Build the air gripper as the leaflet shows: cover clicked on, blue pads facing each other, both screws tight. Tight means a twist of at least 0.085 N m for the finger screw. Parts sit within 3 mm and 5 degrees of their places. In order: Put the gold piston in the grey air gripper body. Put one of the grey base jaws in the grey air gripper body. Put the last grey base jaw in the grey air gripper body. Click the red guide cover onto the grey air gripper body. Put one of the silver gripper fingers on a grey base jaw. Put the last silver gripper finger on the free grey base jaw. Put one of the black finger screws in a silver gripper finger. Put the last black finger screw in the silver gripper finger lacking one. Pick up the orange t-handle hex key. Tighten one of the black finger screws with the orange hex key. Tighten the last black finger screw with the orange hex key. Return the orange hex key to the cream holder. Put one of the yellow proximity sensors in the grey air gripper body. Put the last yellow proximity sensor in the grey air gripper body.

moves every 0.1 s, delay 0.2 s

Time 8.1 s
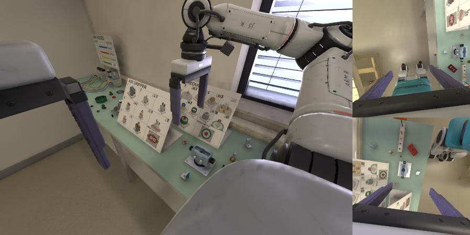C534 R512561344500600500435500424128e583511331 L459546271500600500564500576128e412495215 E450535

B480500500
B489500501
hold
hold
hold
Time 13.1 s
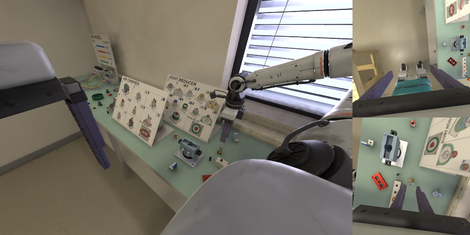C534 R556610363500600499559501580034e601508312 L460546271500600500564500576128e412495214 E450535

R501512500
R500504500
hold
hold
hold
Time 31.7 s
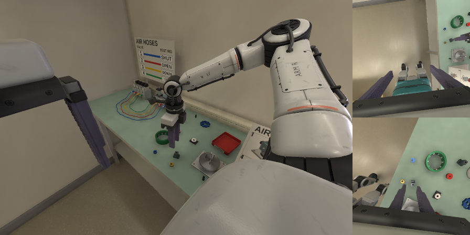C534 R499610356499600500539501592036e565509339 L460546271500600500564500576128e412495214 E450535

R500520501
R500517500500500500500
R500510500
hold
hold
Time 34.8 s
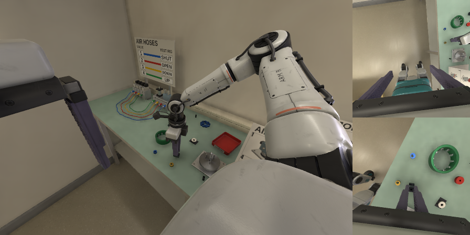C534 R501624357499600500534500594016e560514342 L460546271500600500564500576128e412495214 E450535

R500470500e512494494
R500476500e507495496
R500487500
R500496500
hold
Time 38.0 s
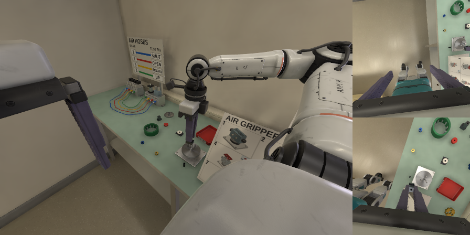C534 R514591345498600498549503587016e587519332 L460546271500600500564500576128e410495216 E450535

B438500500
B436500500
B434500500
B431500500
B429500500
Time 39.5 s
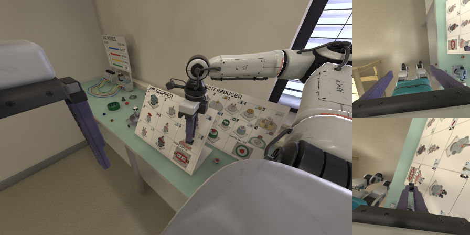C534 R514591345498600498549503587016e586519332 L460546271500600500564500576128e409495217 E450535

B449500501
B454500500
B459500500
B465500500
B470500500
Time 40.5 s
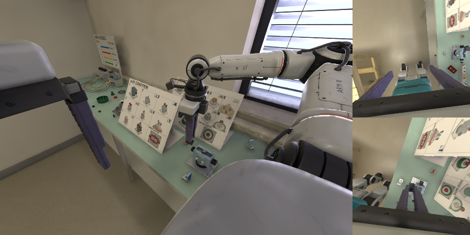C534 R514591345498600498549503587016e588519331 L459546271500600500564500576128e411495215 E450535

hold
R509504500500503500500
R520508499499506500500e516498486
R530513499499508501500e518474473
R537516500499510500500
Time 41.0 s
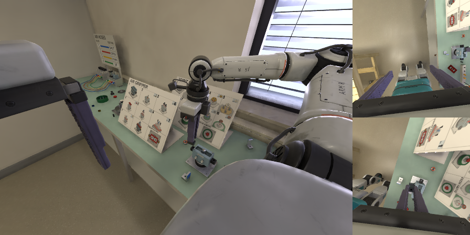C534 R517592345497600497552504586016e591520329 L460546271500600500564500576128e412495214 E450535

R534516499499510500500
R528516499499508500500
R517516500499505500500
R506515500
R501510500
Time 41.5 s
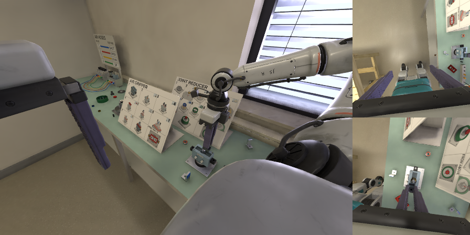C534 R533601345496600496565506576016e598508315 L460546271500600500564500576128e412495214 E450535

hold
hold
hold
R500501500
R500503500
R500505499
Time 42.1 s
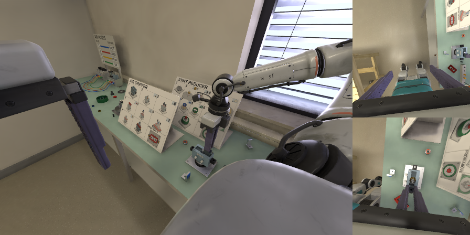C534 R534604345496600496565506575016e598508315 L460546271500600500564500576128e412495214 E450535

R501506499
R500506500
R500504501
R501502502
R502501502
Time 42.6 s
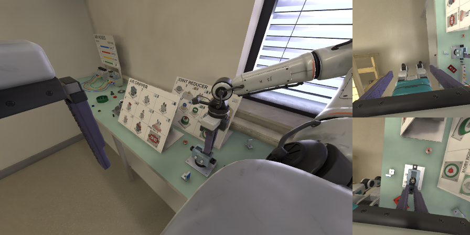C534 R534607345496600496565506575016e598509316 L460546271500600500564500576128e412495214 E450535

R502500503
R502500503
R502501502502500499500
R501501502503500498500
R500502501503500497500
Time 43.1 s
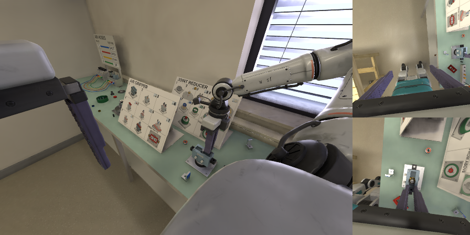C534 R535608345495600495566507575016e598509317 L460546271500600500564500576128e412495215 E450535

R499503500503500497500
hold
R500500500
hold
hold
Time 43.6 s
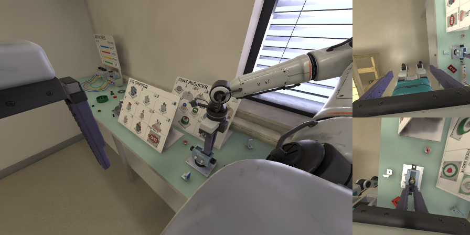C534 R534609345499600499566501575016e597509318 L460546271500600500564500576128e412495214 E450535

R500502500501500500500
R500504499
R501504499
R500503500
R500502500
hold
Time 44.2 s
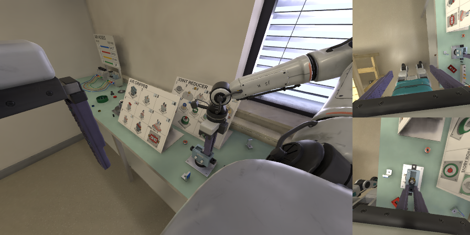C534 R534610345499600500566501575016e597509318 L460546271500600500564500576128e412495214 E450535

hold
R500501500500500500514
R500501500500500500510
hold
hold
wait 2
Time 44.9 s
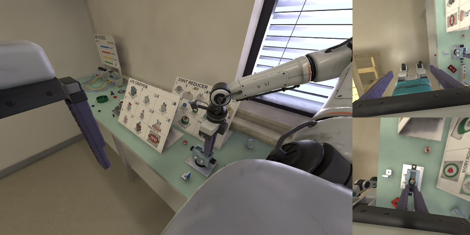C534 R534611345499600500566501575026e597509318 L460546271500600500564500576128e412495214 E450535

hold
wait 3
R500489500
R501479503500498500510
R504476515500492499500
R508478529500485499500
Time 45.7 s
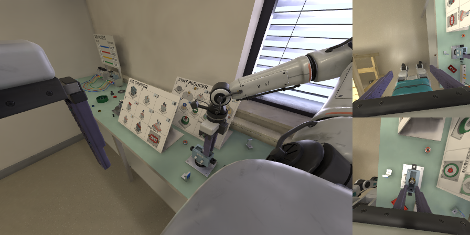C534 R534609345499600500566501575026e597509317 L460546271500600500564500576128e412495214 E450535

R511482538500480500500
R512484542500478500500
R512485542500477500500
R512485542500477500500
R512486541500478499500
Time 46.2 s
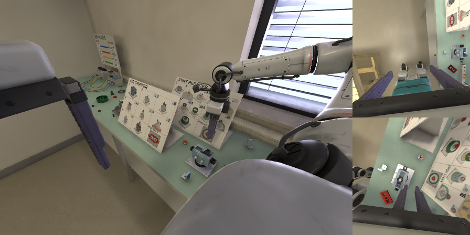C534 R539597361499600500541501591026e598511318 L460546271500600500564500576128e412495214 E450535

R511487538501480499500
R508490530501484499500
R506493521501489499500
R503496511501494500500
hold
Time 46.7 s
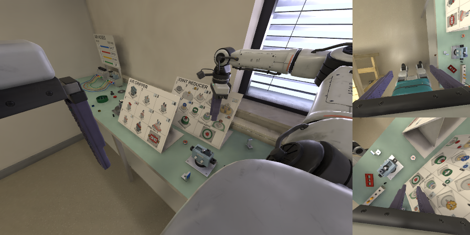C534 R545590382499600499504501600036e595520325 L460546271500600500564500576128e412495214 E450535

R500500500
hold
hold
B502500500
B507500500
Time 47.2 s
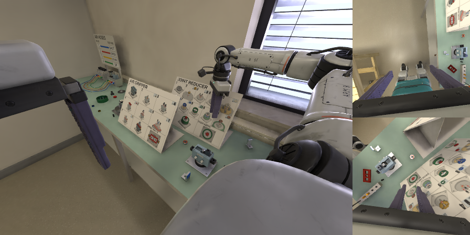C534 R546589384499600500498500600036e594522327 L460546271500600500564500576128e412495214 E450535

B513500500
B518500500
B522500500
B527500500
B532500500
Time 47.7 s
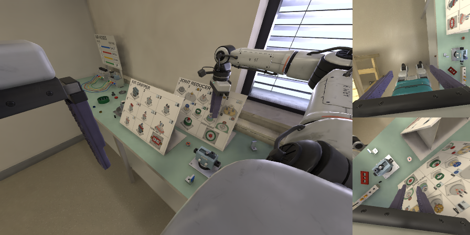C534 R546589384499600500498500600036e595522326 L460546271500600500564500576128e413495214 E450535

B537500500
B541500500
B545500500
B549500500
B553500500
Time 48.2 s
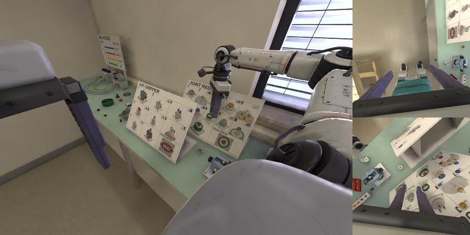C534 R546589384499600500498500600036e596522325 L460546271500600500564500576128e414495213 E450535

B556500500
B559500500
B562500500
B565500500
B567500500
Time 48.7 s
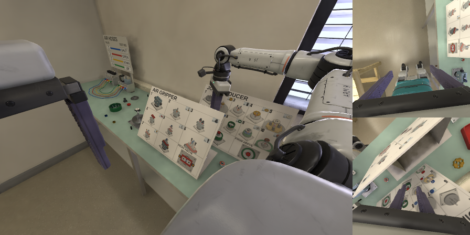C534 R546589384499600500498500600036e597522324 L460546271500600500564500576128e415495212 E450535

B569500500
B570500499
B571500499
B572500500
B573500500
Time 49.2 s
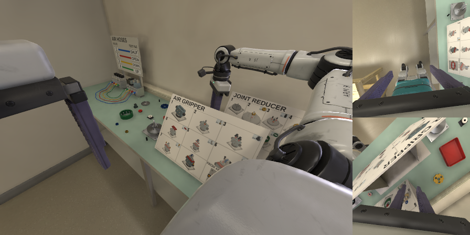C534 R546589384499600500498500600036e597522324 L460546271500600500564500576128e415495212 E450535

B573500500
B572500500
B572500500
B571500500
B570500500
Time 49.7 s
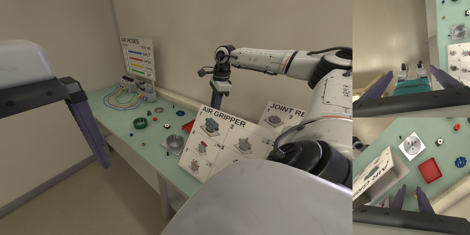C534 R546589384499600500498500600036e597522324 L460546271500600500564500576128e415495212 E450535

B568500500
B566500500
B563500500
B560500500
B558500500
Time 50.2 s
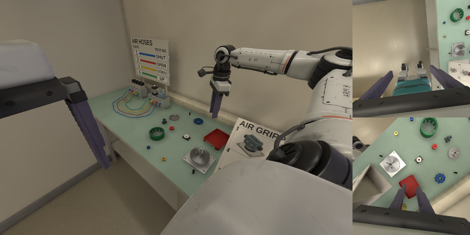C534 R546589384499600500498500600036e597522324 L460546271500600500564500576128e415495212 E450535

B555500500
B551500500
B547500500
B543500500
B539500500
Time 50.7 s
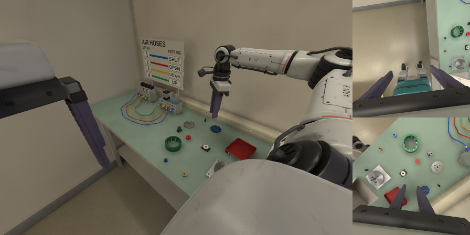C534 R546589384499600500499500600036e596522325 L460546271500600500564500576128e414495213 E450535

B534500500
B530500500
B525500500
B520500500
B515500500
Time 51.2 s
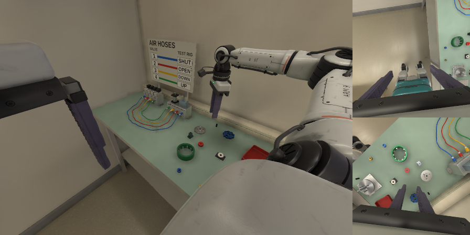C534 R546589384499600500498500600036e595522326 L460546271500600500564500576128e413495213 E450535

B510500500
B505500500
hold
hold
hold
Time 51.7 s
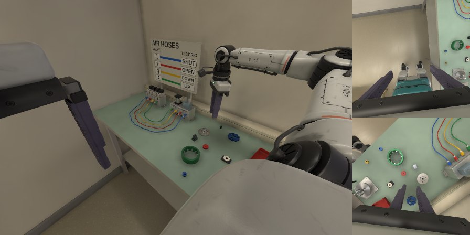C534 R546589384499600500498500600036e594522326 L460546271500600500564500576128e412495214 E450535

hold
R499501500500499500500
R493508501500493500500
R486516502500485500500
R479525503500478500500
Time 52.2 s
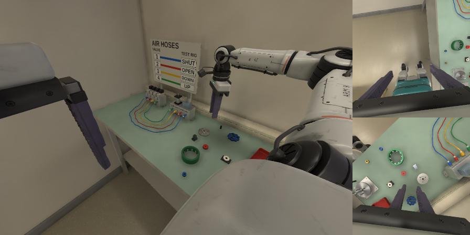C534 R545589385499600500496500600036e594522327 L460546271500600500564500576128e412495214 E450535

R473532504500472500500
R471535505500469500500
R473534505500471500500
R478529504501478500500
R486525502501485499500
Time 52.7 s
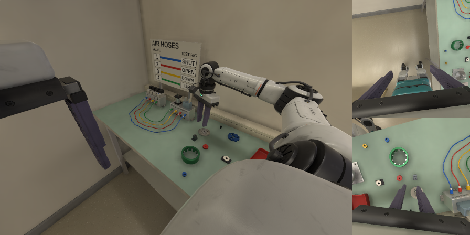C534 R532605386499600499450501587036e587545334 L460546271500600500564500576128e412495214 E450535

R493522501501492500500
R497521500500497500500
R499520500
R500517500
R500510500
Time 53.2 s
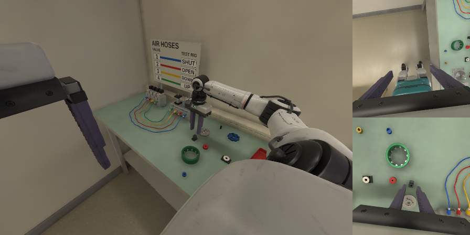C534 R526619387500600499433501575036e581557336 L460546271500600500564500576128e412495214 E450535

hold
R500500500
hold
R500501500
R500506500501502500500
R501511500500504500500
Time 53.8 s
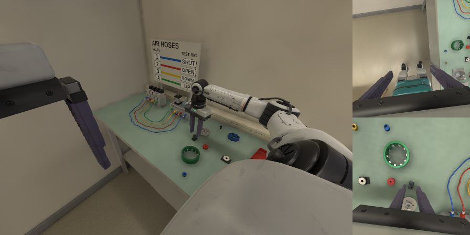C534 R527623387500600499434501575036e581558336 L460546271500600500564500576128e412495214 E450535

R501512500
R500511501
R500507500
hold
hold
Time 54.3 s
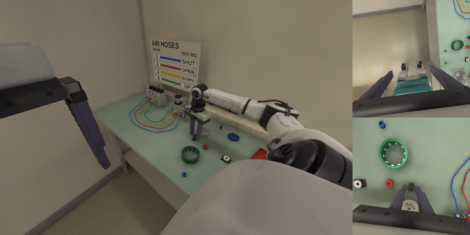C534 R527628387500600499436501577036e581560335 L460546271500600500564500576128e412495214 E450535

R500499501501500500473
hold
hold
hold
hold
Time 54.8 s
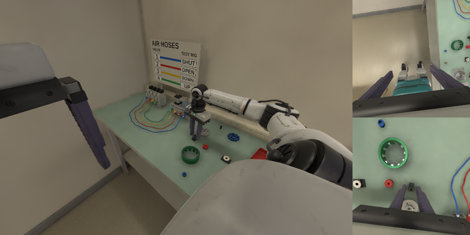C534 R527628388500600500436500577035e581560335 L460546271500600500564500576128e412495214 E450535

hold
R500498500
R500489500
R500477500
R500468500
R500465500
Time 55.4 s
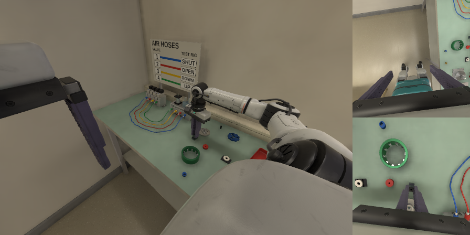C534 R527625387500600500436500577016e581559335 L460546271500600500564500576128e412495214 E450535

R500469500
R500476500
R500487499
hold
hold
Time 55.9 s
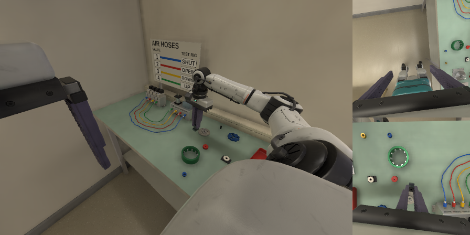C534 R527609388500600500436500577016e581554337 L460546271500600500564500576128e412495214 E450535

hold
R494491500500504500500
R485482500499509501500
R471479499499518501500e472508512
R458480498499525500500e464502515
R452479498499528500500e461496515
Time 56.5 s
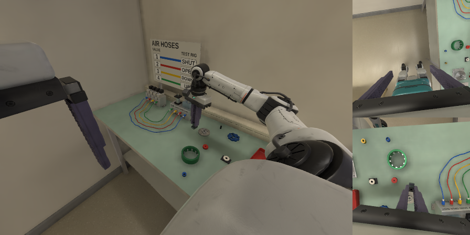C534 R524605387499600499442500581016e578556338 L460546271500600500564500576128e412495214 E450535

R452478498499529501500e460491514
R452477498500529501500e462488511
R452478498500529501500e462481510
R452479498499529501500e463478507
R455480498499527501500e465478504
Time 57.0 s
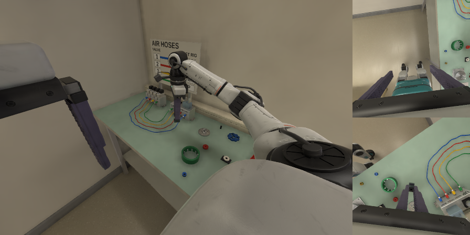C534 R499593386498600497490502600016e556553346 L460546271500600500564500576128e412495214 E450535

R465483498500521501500e472482502
R476488499500515501500e481484501
R488494499500508501500
R496498500
hold
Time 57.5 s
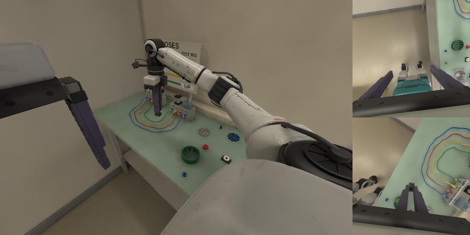C534 R478584385497600497534504594016e539542348 L460546271500600500565500576128e412495214 E450535

hold
hold
B498500500
B494500500
B489500500
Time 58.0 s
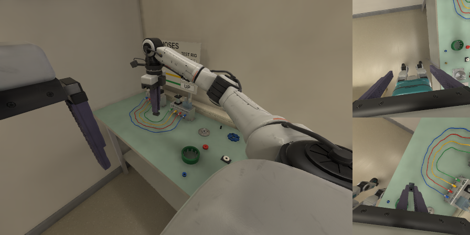C534 R477583385496600497536504593016e538542348 L460546271500600500564500576128e412495214 E450535

B485500500
B481500500
B477500500
B474500500
B470500500
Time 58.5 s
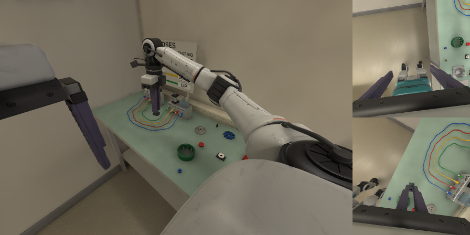C534 R477584385496600497536504593016e537542349 L460546271500600500564500576128e411495215 E450535

B466500500
B462500500
B458500500
B455500501
B452500501
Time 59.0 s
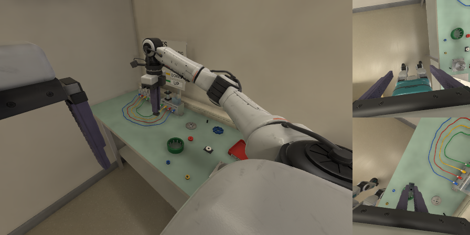C534 R477584385496600497536504593016e536542350 L460546271500600500564500576128e410495216 E450535

B449500500
B446500500
B443500500
B440500500
B438500500
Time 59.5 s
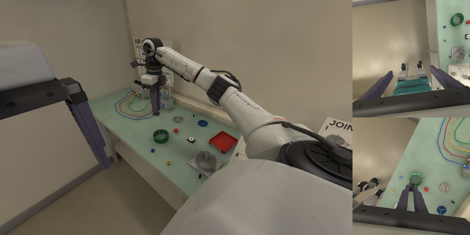C534 R477584385496600497536504593016e536542350 L460546271500600500564500576128e410495216 E450535

B436500500
B434500500
B432500501
B430500501
B429500500
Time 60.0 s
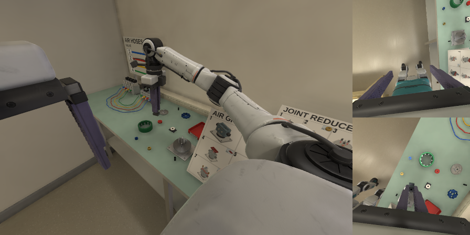C534 R477584385496600497536504593016e535542351 L460546271500600500564500576128e409495217 E450535

B428500500
B428500500
B427500500
B426500500
B426500501
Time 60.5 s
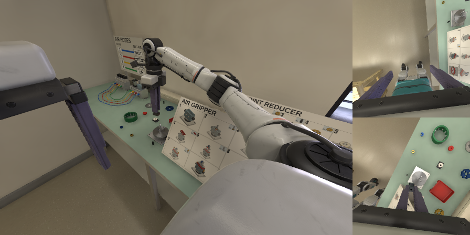C534 R477583385496600497536504593016e535542351 L460546271500600500564500576128e409495217 E450535

B427500501
B427500500
B427500500
B428500500
B429500500
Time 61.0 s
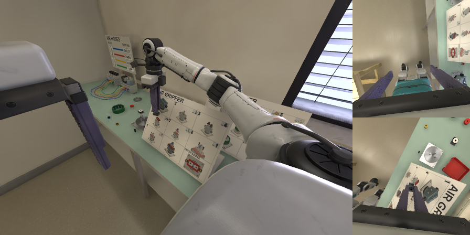C534 R477584385496600497536504593016e535542351 L460546271500600500564500576128e409495217 E450535

B431500500
B432500501
B434500501
B436500500
B438500500
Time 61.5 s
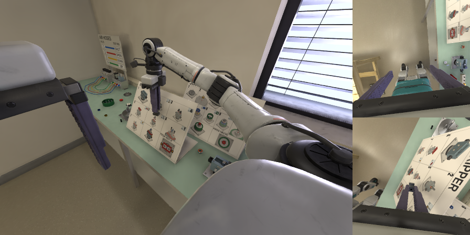C534 R477583385496600497536504593016e535542351 L460546271500600500564500576128e409495217 E450535

B440500500
B443500500
B446500500
B449500500
B452500500
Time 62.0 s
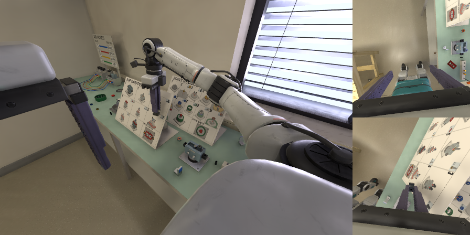C534 R477583385496600497536504593016e536542350 L460546271500600500564500576128e410495216 E450535

B455500500
B458500500
B462500501
B465500501
B469500500
